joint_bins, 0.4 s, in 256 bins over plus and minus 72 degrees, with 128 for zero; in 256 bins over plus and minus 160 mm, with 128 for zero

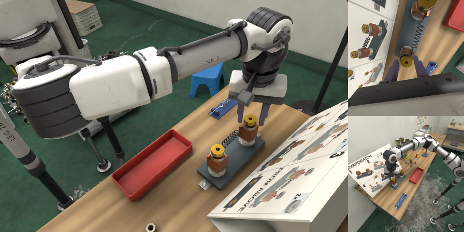R joints 24 109 -91 91 109 -88 137, 742 213 103, 0 1 -100, -94 -33 0, 39. Torso joints 530. Camera 870 -199 527, -48 53 -70, 80 60 -10

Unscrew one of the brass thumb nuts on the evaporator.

128 129 127 128 129 129 159 41 128
